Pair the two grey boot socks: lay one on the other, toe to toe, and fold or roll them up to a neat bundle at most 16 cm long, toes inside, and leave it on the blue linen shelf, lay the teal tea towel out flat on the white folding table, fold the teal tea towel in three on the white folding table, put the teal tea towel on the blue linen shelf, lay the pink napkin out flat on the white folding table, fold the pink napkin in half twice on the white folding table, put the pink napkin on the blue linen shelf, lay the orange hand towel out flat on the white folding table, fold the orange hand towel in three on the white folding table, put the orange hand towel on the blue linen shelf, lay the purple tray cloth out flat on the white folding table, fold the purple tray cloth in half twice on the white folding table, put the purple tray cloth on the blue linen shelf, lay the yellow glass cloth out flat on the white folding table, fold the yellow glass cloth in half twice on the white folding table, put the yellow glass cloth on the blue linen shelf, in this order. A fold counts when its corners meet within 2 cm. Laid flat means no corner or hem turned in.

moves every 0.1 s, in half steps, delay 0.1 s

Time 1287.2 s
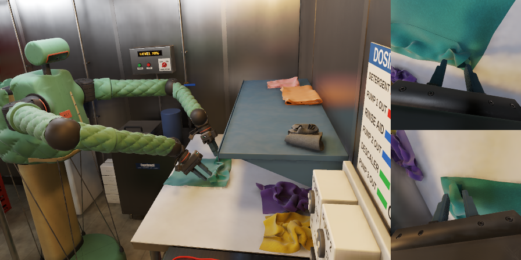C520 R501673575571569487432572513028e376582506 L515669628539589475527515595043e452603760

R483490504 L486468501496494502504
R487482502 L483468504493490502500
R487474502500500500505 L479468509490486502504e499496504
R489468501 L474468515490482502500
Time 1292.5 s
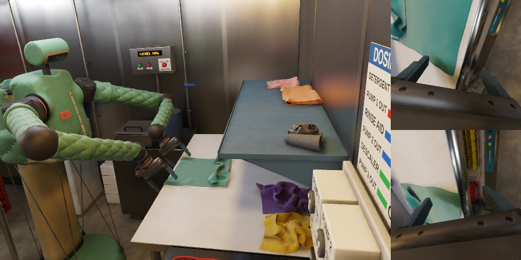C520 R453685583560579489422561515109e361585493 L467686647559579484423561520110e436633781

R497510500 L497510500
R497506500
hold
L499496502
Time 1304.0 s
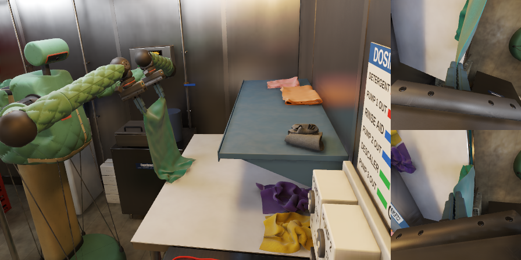C520 R436595589537593495408537514002e349569488 L450594652536593490411537525002e445578777

hold
L497496500
R497490500e506496502 L497490500e501494498
R497476500e506482502 L497476500e501480498
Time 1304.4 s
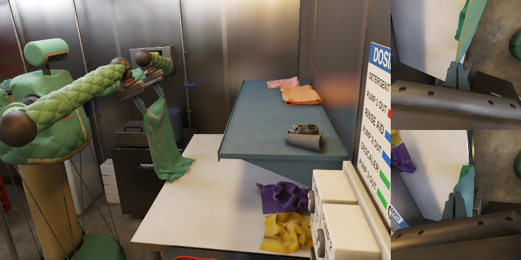C520 R436595589537593495408537514002e349569488 L450594652536593490411537525002e445578777

R496460502e506470502 L496460502e503470497
R496450502e507464504 L496450502e504466495
R497446500e507460504 L497446500e502462494
R499454502e507464504 L497452500e503464497
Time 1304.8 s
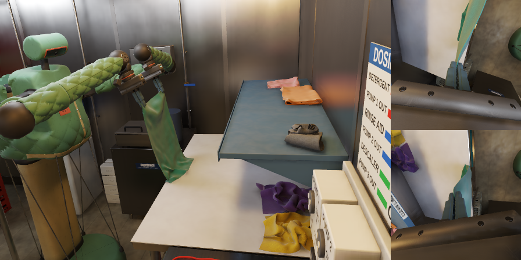C520 R436586589537593495408537514002e349562488 L450585652536593490411537525002e445570778

R499462502e509472502 L499462502e503470497
R499460502e509468502 L499460502e503468497
R497452500e506460502 L499452502e503462497
R496456502e506464502 L497456500e503464497
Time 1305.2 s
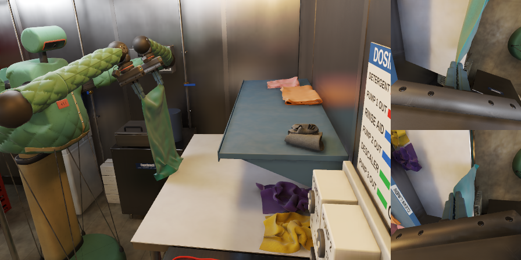C520 R436577589537593495408537514002e349553488 L450576652536593490411537525002e445561777

R496470502e507474501 L496470502e503474497
L496486502
L497496500
hold
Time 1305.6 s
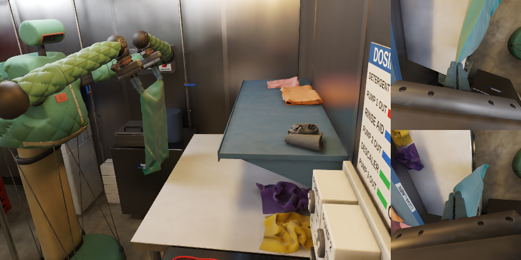C520 R436572589537593495408537513002e349546488 L450572652536593490411537525002e445554778

hold
hold
hold
hold
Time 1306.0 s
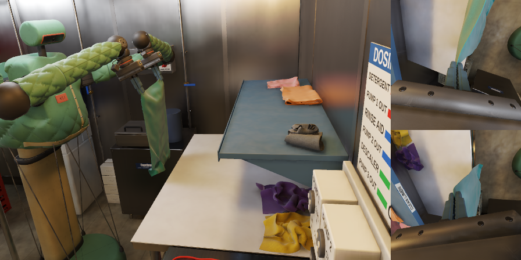C520 R436572588537593495408537514002e349546488 L450572652536593490411537525002e445555778

hold
hold
hold
hold
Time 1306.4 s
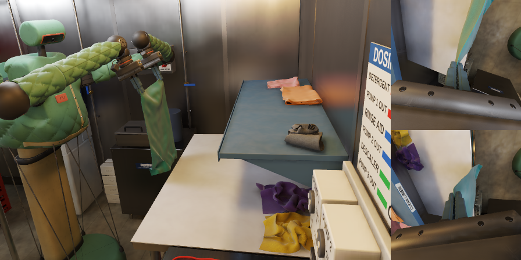C520 R436572589537593495408537514002e349546488 L450572652536593490411537525002e445555778

hold
hold
hold
hold
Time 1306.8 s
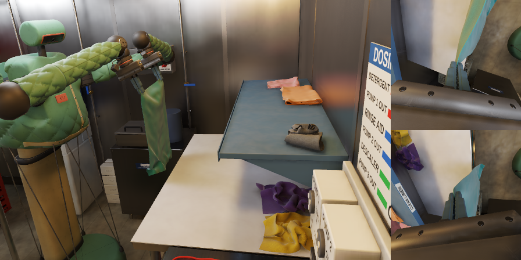C520 R436572589537593495408537514002e349546488 L450572652536593490411537525002e445555778

hold
hold
hold
hold
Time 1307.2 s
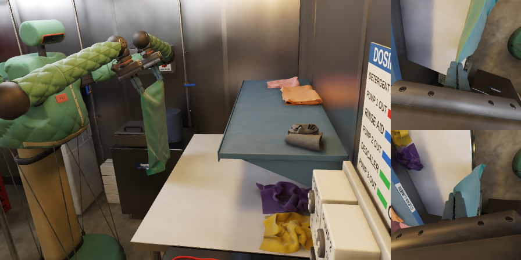C520 R436572589537593495408537514002e349546488 L450572652536593490411537525002e445555778

hold
hold
hold
hold
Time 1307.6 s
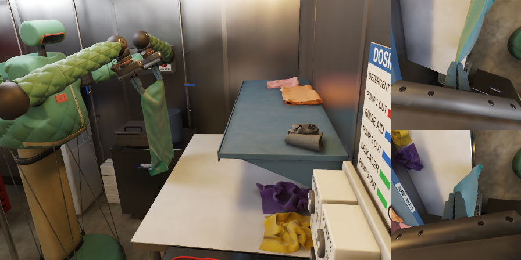C520 R436572589537593495408537514002e349546488 L450572652536593490411537525002e445555778

hold
hold
hold
hold
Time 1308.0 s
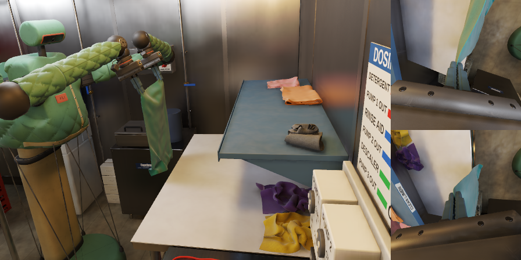C520 R436572589537593495408537514002e349546488 L450572652536593490411537525002e445555778

hold
hold
hold
hold
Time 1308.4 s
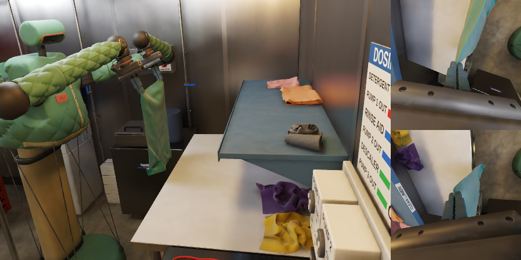C520 R436572589537593495408537514002e349546488 L450572652536593490411537525002e445555778

hold
hold
hold
hold
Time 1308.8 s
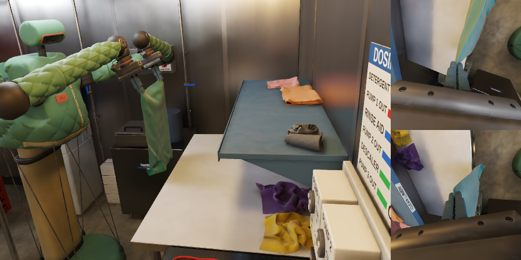C520 R436572589537593495408537514002e349546488 L450572652536593490411537525002e445555778

R497500500 L497502500
R497512500e507520504 L497514500e503522497
R496528502e507536504 L497528500e503538497
R497542503e507548504 L499542502e503550497
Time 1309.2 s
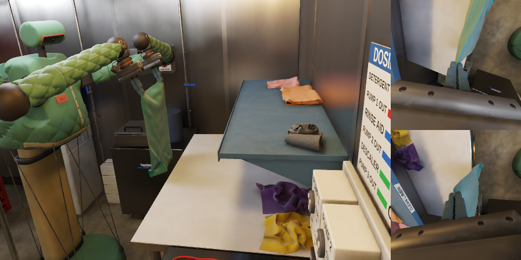C520 R436575588537593495408537514002e349547488 L450574652536593490411537525002e445556778

R499550502e507554501 L499550502e501554498
R499542502e506548502 L497542500e503548497
R497538500e506546502 L496538502e503546497
R496534502e506546502 L496534502e503546497
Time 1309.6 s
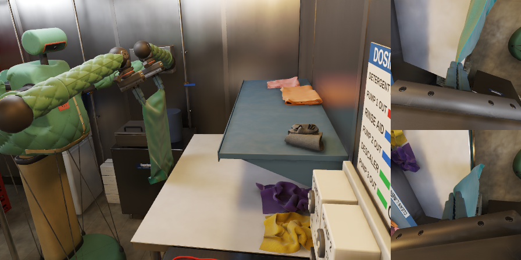C520 R436585589537593495408537514002e349557488 L450585652536593490411537525002e445565778

R496536502e507548504 L496536502e503548497
R497536500e507548504 L497534500e502548494
R497528500e507544504 L497528500e502544494
R497512500 L497512500
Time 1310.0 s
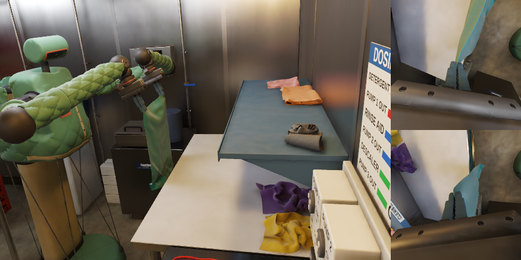C520 R436594588537593495408537514002e349566488 L450593652536593490411537525002e445574778

hold
hold
hold
hold
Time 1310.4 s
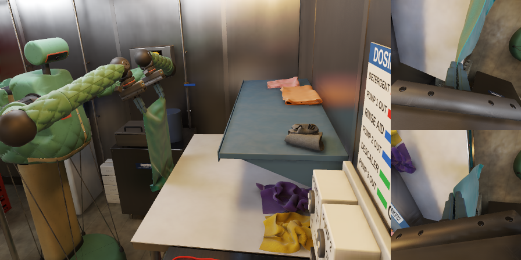C520 R436594588537593495408537514002e349568488 L450594652536593490411537525002e445577778

hold
R499498502
hold
hold
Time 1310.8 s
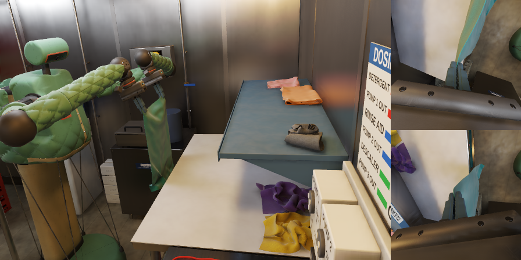C520 R436595589537593495408537514002e349568488 L450594652536593490411537525002e445577778

hold
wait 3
R506498500 L506498500
R515498497 L513498498
R525498495 L524498494
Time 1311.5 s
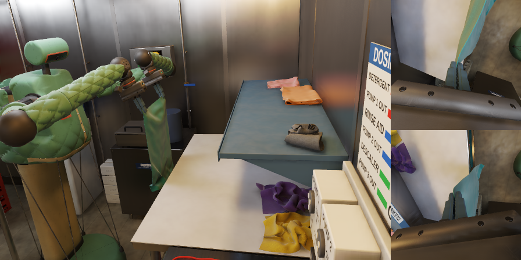C520 R436595588537593495408537514002e349568488 L450594652536593490411537525002e445577778

R532498493 L535498493
R540498490500502500500 L542500491
R546498489 L545502491
R546498489 L542502488
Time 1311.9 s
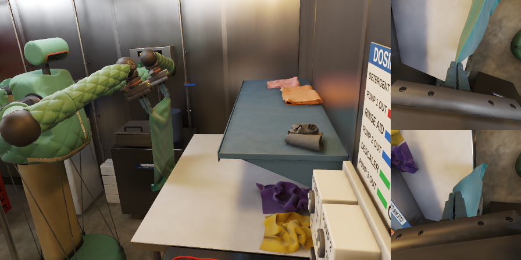C520 R444595587537593495408537514002e352569490 L458594650535593490410537525002e446578776

R545500491 L540502487
R540502490 L537502487
R539504488 L536504489500500497500
R537510487500500497500e518508510 L538508490
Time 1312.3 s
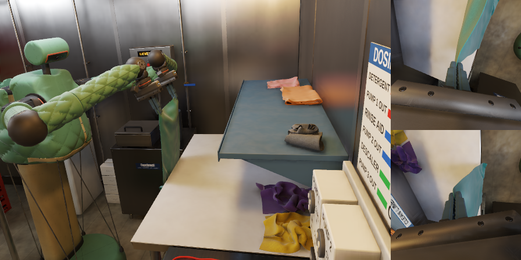C520 R454595584536593494408537514002e356570492 L468596648535593490410537525002e447579774

R537516487498500496500 L540514490498500496500
R538520490498500496500 L540520490
R536524494500500497500 L539524491498500496500
R538528493500500497500 L539526491e505514488
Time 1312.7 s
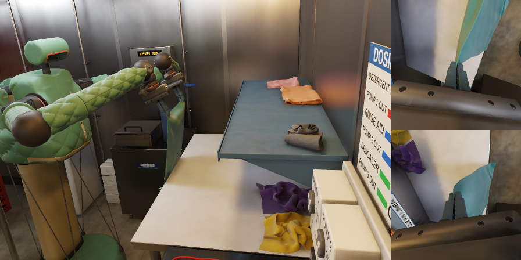C520 R463599581538592494409539514002e359572493 L477599645537592489411539525002e448582772

R538528493500500494500 L536528491498502496500
R536526491500500494500 L533526492498500496500
R533526492498500496500e518514510 L532528493500500494500
R533530492498500496500 L535530493
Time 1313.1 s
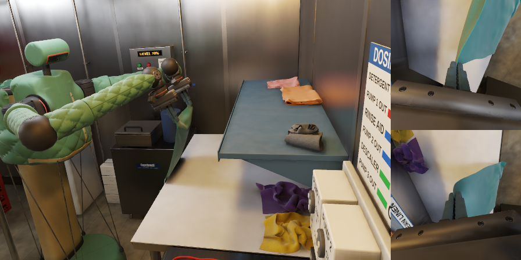C520 R472606580541591494410541514002e362576495 L486606643540591488412541525002e448585772

R536528494500500494500 L535528493498500496500
R536526494 L535526493498500496500
R536524491498500496500 L535526493498500496500
R536524489500500494500 L535526490498500496500
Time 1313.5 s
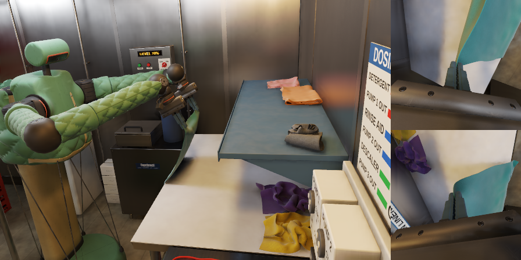C520 R480613578543590493411544514002e365579496 L494613642542590488414544525002e449588770

R536526489500500494500 L538526490500500494500
R536526489 L535526490500500494500
R536526491498500496500 L535524493497500495500
R535526493500500494500 L534526494497500495500e505516485
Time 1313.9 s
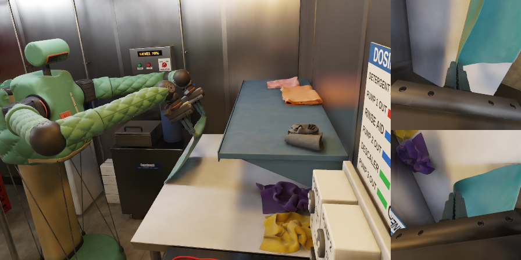C520 R489619576546589493412546513002e367583498 L502619640545588487415547524002e450592768

R535528496500500494500 L534526494498500496500
R531526495500500494500 L532524493500500494500
R529532493500500494500 L532530493500500494500
R531528492500500494500 L533526492500500494500
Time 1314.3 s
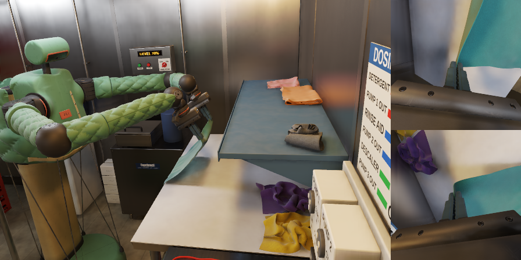C520 R497626574549587492414549513002e370585500 L510626638548587486417550524002e450594767

R532528490500500494500 L531528492498500496500
R531528492498500493500 L533528492497500495500
R529530493498500493500 L533528492498500493500
R532532493500500494500 L536530491498500493500
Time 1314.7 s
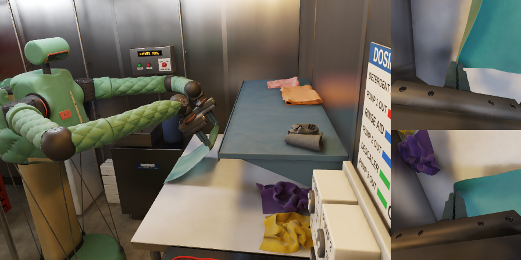C520 R504633572552585492416553513002e373590502 L518633636550585485418553523002e451598764

R536532491500500494500 L538530490498500493500
R538532493498500493500 L538532490498500493500
R536534491498500493500 L536534491498500493500e506520474
R536532491499500492500 L536532491498500493500
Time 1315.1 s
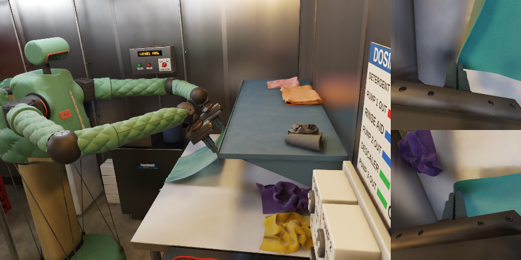C520 R513641571555583491418556512002e376594505 L527640634554583484420556523002e451602761

R536528491499500492500 L533526492498500493500
R531522492 L528524492498500493500
R522518495500500494500 L522522495
R514512496 L514514496498500496500
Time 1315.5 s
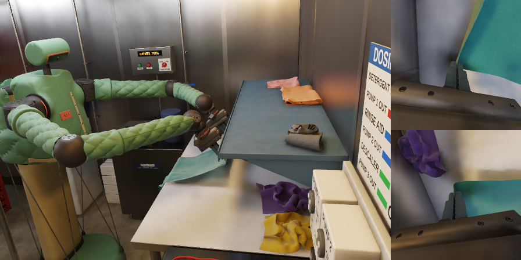C520 R521648569559580491420559512002e379599508 L534647633558580483423560522002e452605758

R507506498 L508508499
R503500500 L503502500
R500498500498500499500
hold
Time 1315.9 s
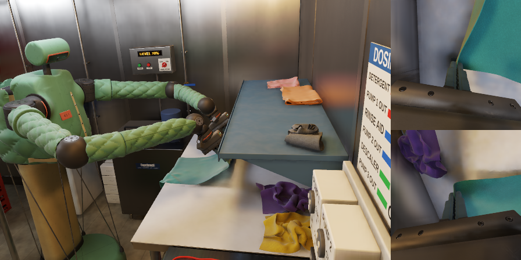C520 R523650568560579491422561512002e380600509 L537650632559579483424561521002e452607757

hold
hold
hold
hold
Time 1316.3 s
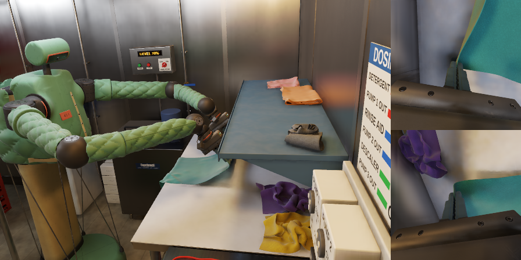C520 R524650568560579490422561512002e380600509 L537650632559579483424561521002e452607757

L498496499
R497496497
hold
hold
